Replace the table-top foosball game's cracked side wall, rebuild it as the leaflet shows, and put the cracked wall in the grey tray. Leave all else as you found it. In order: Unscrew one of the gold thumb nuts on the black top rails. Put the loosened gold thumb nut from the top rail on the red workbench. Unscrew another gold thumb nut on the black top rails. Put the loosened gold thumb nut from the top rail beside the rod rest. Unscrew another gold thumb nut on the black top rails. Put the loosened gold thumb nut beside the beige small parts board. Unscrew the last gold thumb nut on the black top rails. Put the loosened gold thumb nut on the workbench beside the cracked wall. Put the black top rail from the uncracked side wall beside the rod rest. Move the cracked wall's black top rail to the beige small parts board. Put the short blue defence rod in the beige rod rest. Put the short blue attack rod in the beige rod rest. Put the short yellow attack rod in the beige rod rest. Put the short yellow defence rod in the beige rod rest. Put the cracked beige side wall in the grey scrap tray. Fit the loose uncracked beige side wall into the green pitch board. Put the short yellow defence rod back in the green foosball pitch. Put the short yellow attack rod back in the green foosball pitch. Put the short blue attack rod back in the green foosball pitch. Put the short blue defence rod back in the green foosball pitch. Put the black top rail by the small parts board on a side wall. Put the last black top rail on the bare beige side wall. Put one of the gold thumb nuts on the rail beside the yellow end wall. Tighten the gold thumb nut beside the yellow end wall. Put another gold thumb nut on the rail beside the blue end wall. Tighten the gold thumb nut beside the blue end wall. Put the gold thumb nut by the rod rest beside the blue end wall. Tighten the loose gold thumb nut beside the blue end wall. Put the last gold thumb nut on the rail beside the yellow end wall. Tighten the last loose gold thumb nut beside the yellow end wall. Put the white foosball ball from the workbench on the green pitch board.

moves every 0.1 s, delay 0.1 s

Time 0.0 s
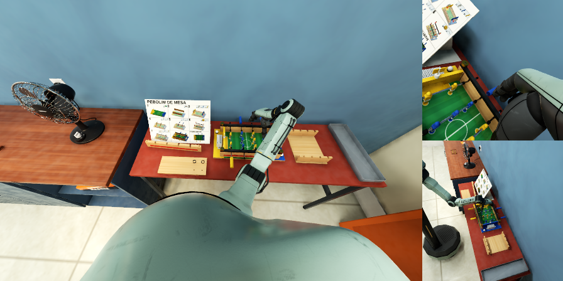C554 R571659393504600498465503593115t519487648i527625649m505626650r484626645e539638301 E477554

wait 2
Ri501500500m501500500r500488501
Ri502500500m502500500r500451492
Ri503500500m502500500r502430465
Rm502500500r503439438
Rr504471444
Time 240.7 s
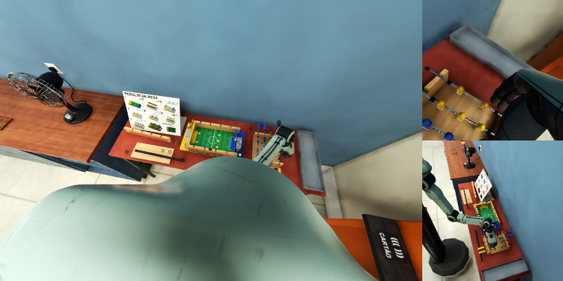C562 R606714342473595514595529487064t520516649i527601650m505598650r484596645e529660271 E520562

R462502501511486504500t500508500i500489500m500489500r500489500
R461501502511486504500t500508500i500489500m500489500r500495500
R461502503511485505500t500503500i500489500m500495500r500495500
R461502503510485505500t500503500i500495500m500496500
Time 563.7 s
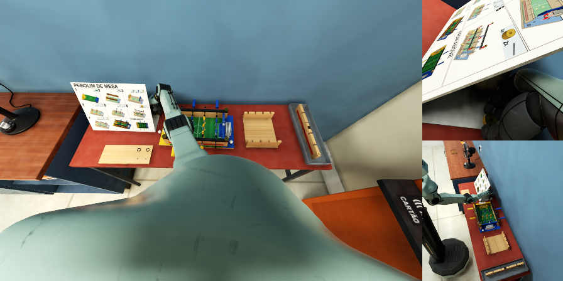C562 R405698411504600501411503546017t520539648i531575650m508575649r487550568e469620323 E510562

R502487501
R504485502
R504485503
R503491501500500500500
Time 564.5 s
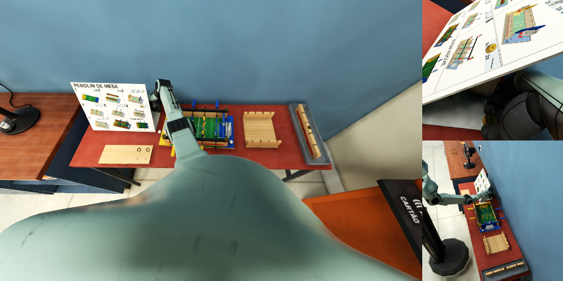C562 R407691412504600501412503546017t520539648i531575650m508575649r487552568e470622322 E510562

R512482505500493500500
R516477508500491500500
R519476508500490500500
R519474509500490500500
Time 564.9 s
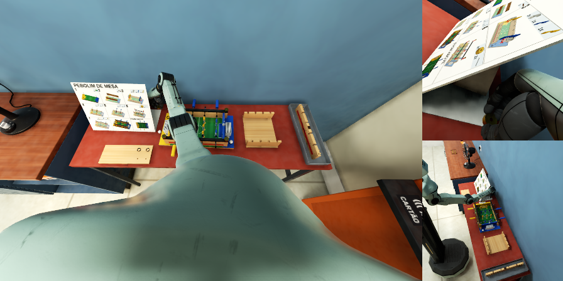C562 R411683415504600502407503537017t520539648i531575650m508575649r487552568e472620325 E510562

R519474508499489500500
R520474506499487500500
R521477502499486500500
R520484495500485500500
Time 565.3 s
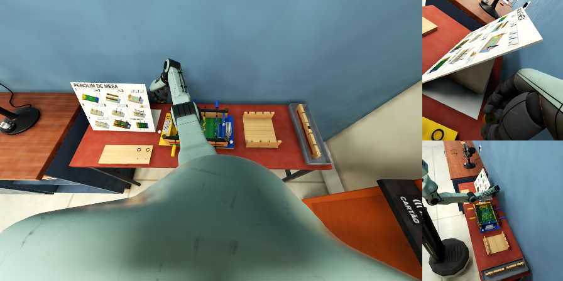C562 R421671417503600503401503516017t520539648i531575650m508575649r487552568e477609333 E510562

R518489489500483500500
R517496484499482499500
R516498482499483500500
R516500482499484500500
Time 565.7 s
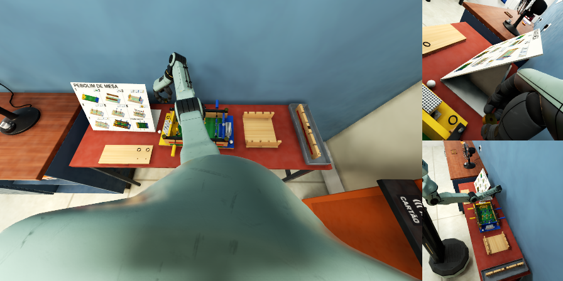C562 R427668412502600504400503493017t520539648i531575650m508575649r487552568e480608334 E510562

R515501483499485499500
R511500487499488499500
R507502491499493500500
R503507496499497500500
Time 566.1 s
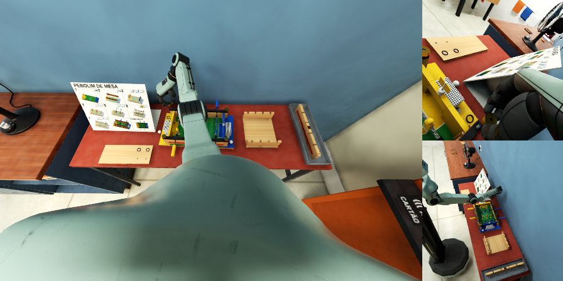C562 R432668405502600504404503474017t520539648i531575650m508575649r487552568e482610334 E510562

R501511498
R500507499
hold
R500500500
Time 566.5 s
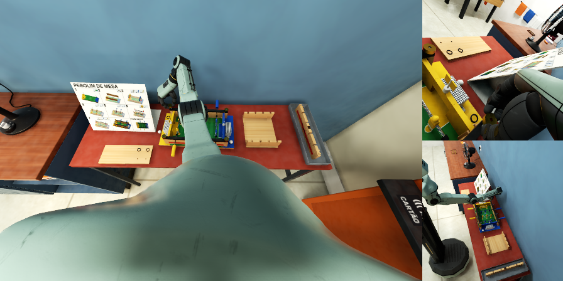C562 R433672404502600503404502472017t520539648i531575650m508575649r487552568e482610334 E510562

hold
R500500500
R500503500
R500505500
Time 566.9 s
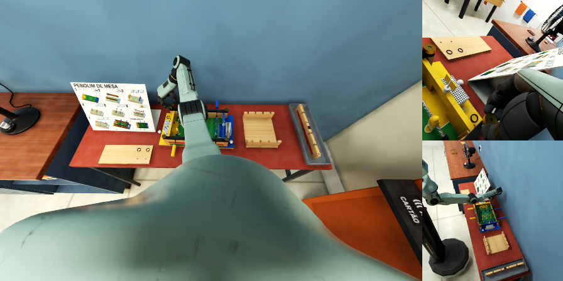C562 R433672404502600503404503472017t520539648i531575650m508575649r487552568e482610334 E510562

hold
hold
R500500500
hold
Ri498493498m500493497
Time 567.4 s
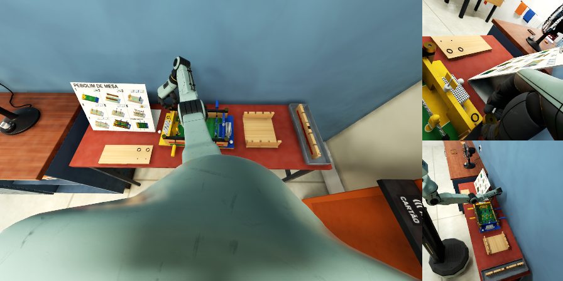C562 R433673404502600503404503472017t520539648i531575650m508575649r487552568e482610334 E510562

hold
hold
R500501500
R500503500
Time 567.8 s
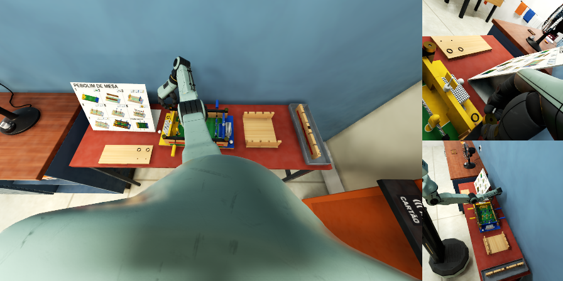C562 R433673404502600503404503472017t520539648i531575650m508574649r487552568e482610334 E510562

R500504501
R501505501
R501507500
R500508500
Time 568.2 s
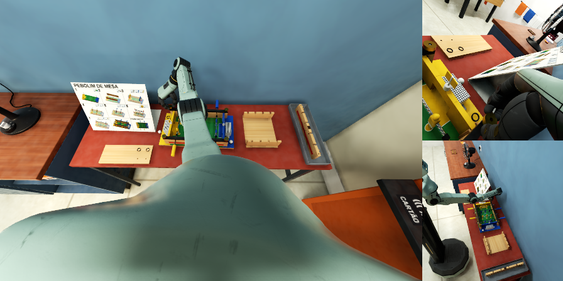C562 R433675405502600504404503472017t520539648i531574650m508574649r487552568e482609335 E510562

hold
hold
hold
R500501500
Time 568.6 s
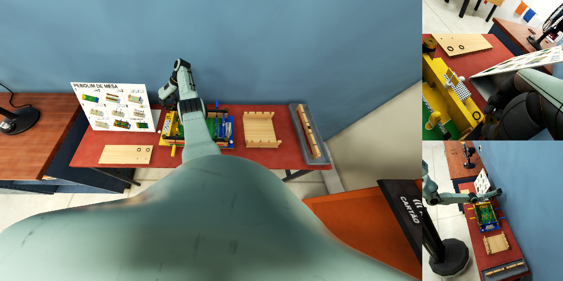C562 R433676405502600503404503472017t520538648i531574649m508574649r487552568e482608335 E510562

hold
hold
hold
hold
R500502500500506500500
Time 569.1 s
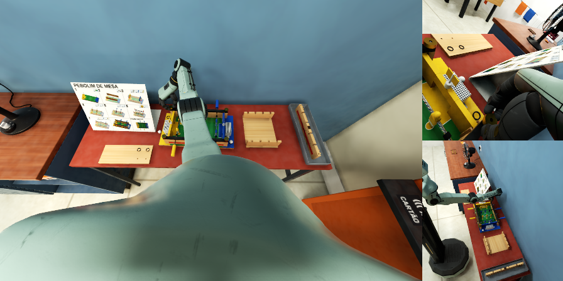C562 R433676405502600503404503472017t520538648i531574649m508574649r487552568e482608335 E510562

R500502500500513500500
R500501499501515500500
R500502499500516500500
R500502500500516500500
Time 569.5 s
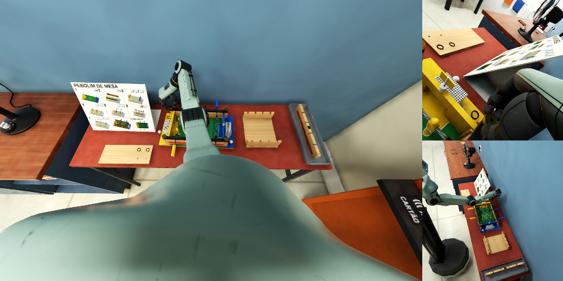C562 R433676405502600504401503490017t519538648i531574649m508574649r487552568e484621328 E510562

R500501500500516500500
R500501499500519500500
R500502500500527500500
R500502500500532500500
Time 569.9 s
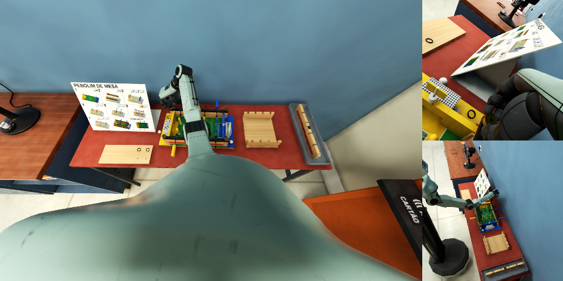C562 R434676406503600502402503518017t520538648i531574649m508574649r487552568e486633319 E510562

R500501500500527500500t500507498i499497499m500497499
R500502500500514500500t500501500i500499500m500499500
Rt500499500i500501500m500501500
hold
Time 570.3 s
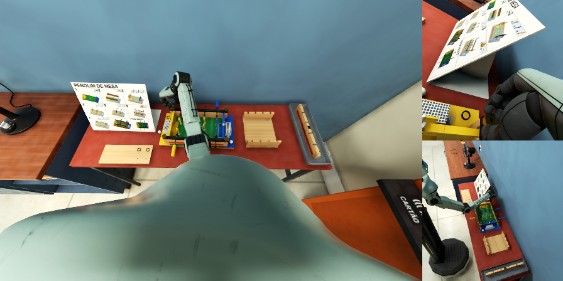C562 R435676406504600501412503548018t519537649i531574650m508575649r487552568e486639313 E510562

Rt500499500i500501500m500501500
Ri500501500m500501500
R500500500t500496500i500504500m500505500
Rt500491500i499510500m500510500r500498505
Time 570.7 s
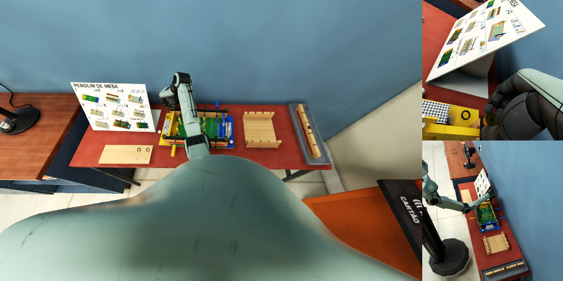C562 R435676406504600501412503548021t519536649i531576650m508576649r487552568e486639313 E510562

Ri499510500m500510500r500499506
Ri500506500m500505500r500499506
Rr500499506
R499499501i500499500r500498505
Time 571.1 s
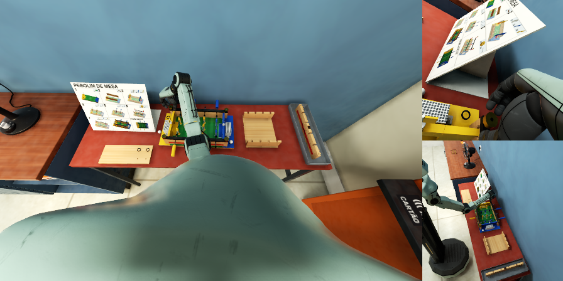C562 R435676406504600501412503548039t519528649i530586650m508586649r487551573e486639313 E510562

R493497504i500499500r500498505
R487496506m500500501
R489497503
R493499498
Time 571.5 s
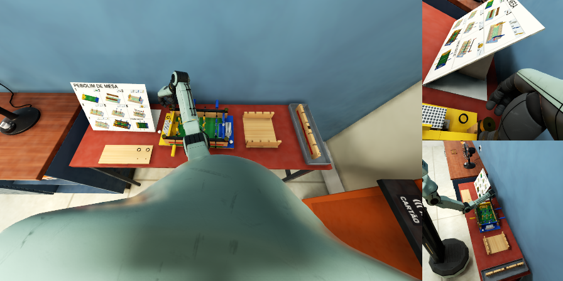C562 R432675407504600501412503548041t519525649i531585650m508586649r487548579e484637314 E510562

R494499496t501505499
R494499496t502507499
R493500497t503508499
R493500498t503509499
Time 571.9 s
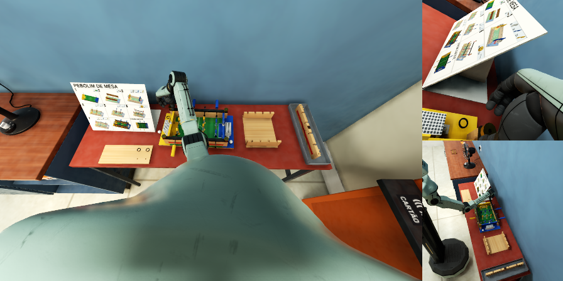C562 R429675406504600501412503548045t518521649i531585650m508586650r487548580e483637314 E510562

R493499500t503511499
R493499501t501512499
R493500502t500512498
R493500502t498512498
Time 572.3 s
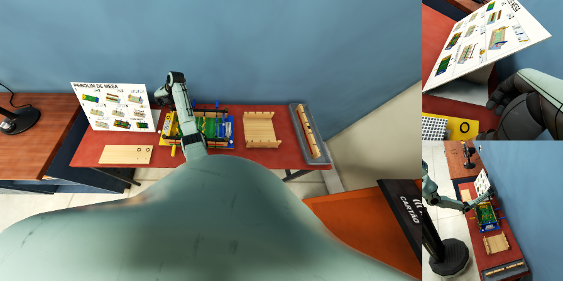C562 R427675406504600501412503548042t523524649i531585650m508586650r487548580e482637314 E510562

R494500503t496509498
R496500504t495505499
R497500505t495501500
R498500506t495499500
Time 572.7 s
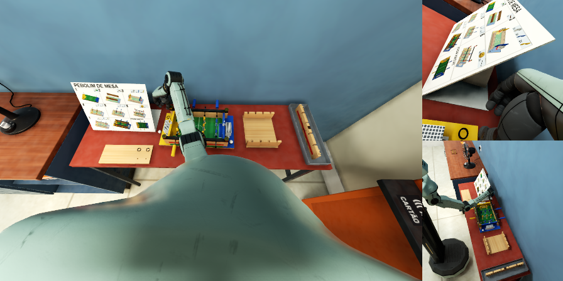C562 R425675406504600501412503548033t523534648i531585650m508586650r487548580e481636314 E510562

R499500506t494498500
R499500507t494496500
R500500507t494495500
R502500506t495494501
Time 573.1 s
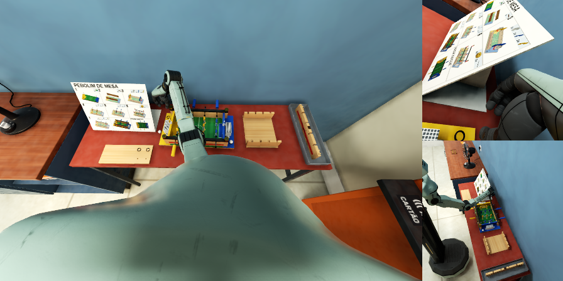C562 R423675409504600501412503548033t520533648i531585650m508586650r487548580e480633317 E510562

R503500506t495493501
R504500506t495492501
R505500506t496492501
R506500505t496491501
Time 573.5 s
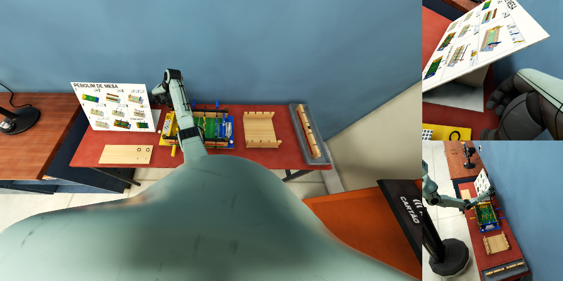C562 R424675411504600501412503548035t518532648i531585650m508586650r487548580e480631319 E510562

R506501504t497490501
R507501503t498489501
R508501502t499489501
R508501501t500488501
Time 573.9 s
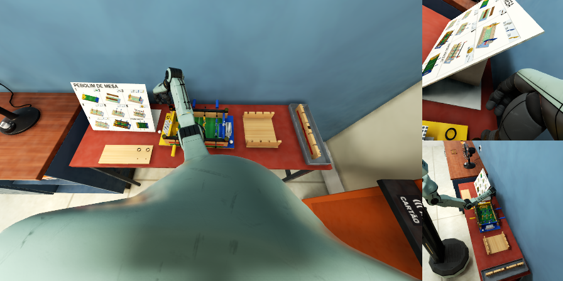C562 R425675413504600501412503548036t516530648i531585650m508586650r487548580e481630320 E510562

R508501499t502489501
R507501498t503489501
R506501497t504491501
R506500496t505494501
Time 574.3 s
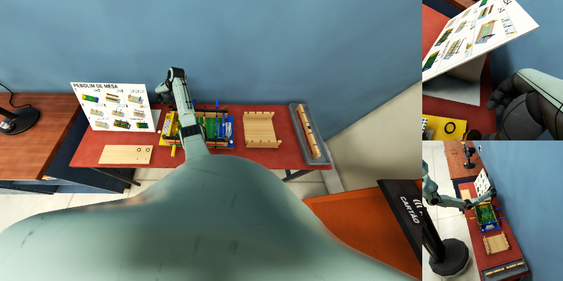C562 R428675414504600501412503547043t515523648i531585650m508586650r487548580e482631319 E510562

R506500496t506496501
R505500495t507499501
R504500494t507501501
R503501494t506503500
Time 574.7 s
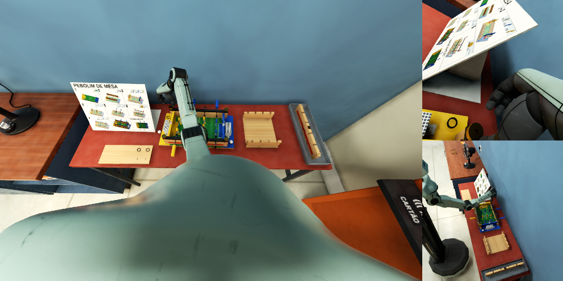C562 R430675412504600501412503547047t518520649i531585650m508586650r487548580e483633318 E510562

R502501494t505504500
R501501494t505505500
R500501493t505506500
R499501493t505506500
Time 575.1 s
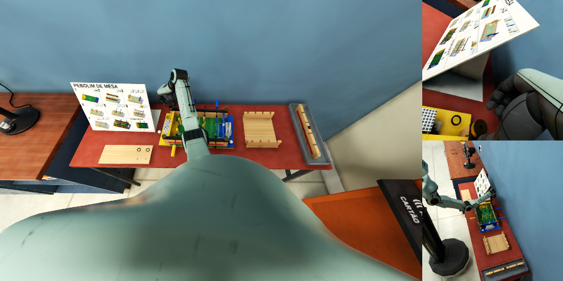C562 R431675410504600501412503547045t519522649i531585650m508586650r487548580e484635316 E510562

R497501493t504507499
R496500494t504507499
Rt504508499
R497500497t504509499
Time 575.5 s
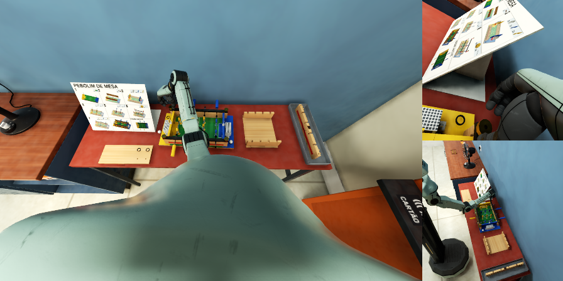C562 R431675408504600501412503547044t520522649i531585650m508586650r487548580e483636315 E510562

Rt503510499
hold
Rt503511498
hold
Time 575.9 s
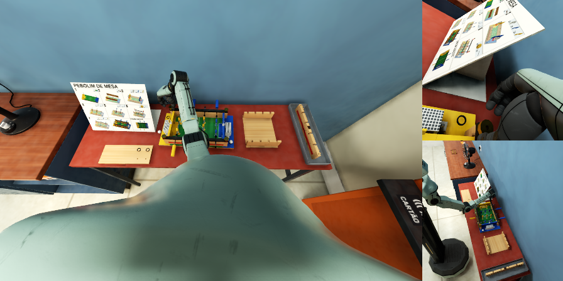C562 R431676408504600501412503548043t520523649i531585650m508586650r487548580e483636315 E510562

Rt502512498
R494500498
R492500495t502512498
R490499495t503513498
R490499496t503514498
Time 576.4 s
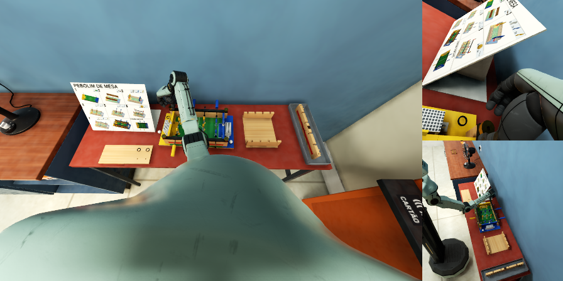C562 R430676407504600501412503548043t520523649i531585650m508586650r487548580e483637314 E510562

R492500498t501515497
R493500499t499514497
R494499501t497511498
R495499501t495506499
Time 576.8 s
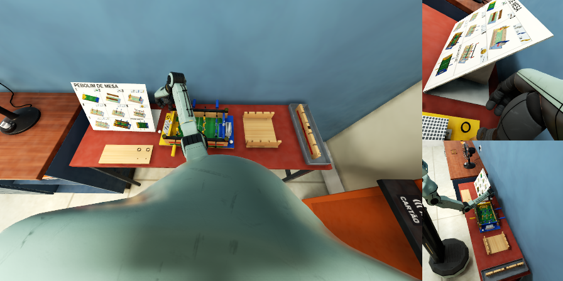C562 R427676405504600501412503548032t524534647i531585650m508586650r487548580e482637313 E510562

R495499501t495501500
R495500502t495497500
R495500503t495495501
R496500504t495495501
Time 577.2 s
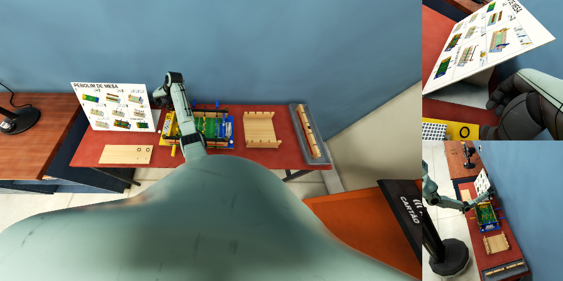C562 R425675406504600501412503548032t521534647i531585650m508586650r487548580e481636314 E510562

R497500505t495496501
R498500505t495496500
R499501506t495496500
R499501507
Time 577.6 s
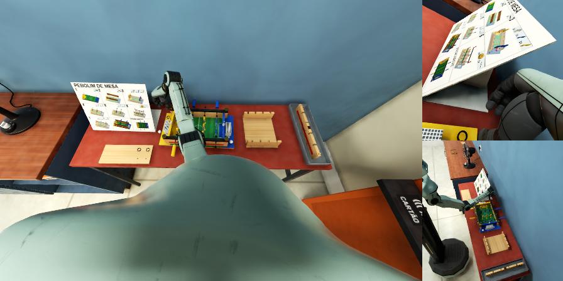C562 R423675407504600501412503548037t521530648i531585650m508586650r487548580e480635316 E510562

R501501507t494496500
R502500507t494495500
R503500507
R504500507t495494500
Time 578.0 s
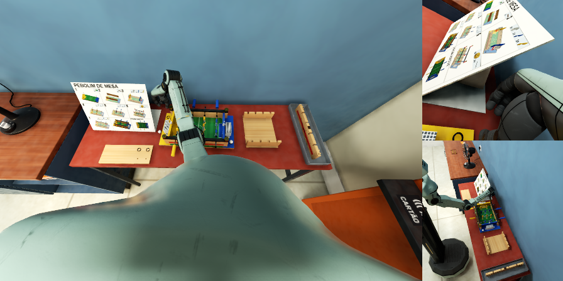C562 R423675410504600501412503548037t519530648i531585650m508586650r487548580e479632317 E510562

R505500505
R506500504t496493500
R506501504t497493501
R507501504t498492501
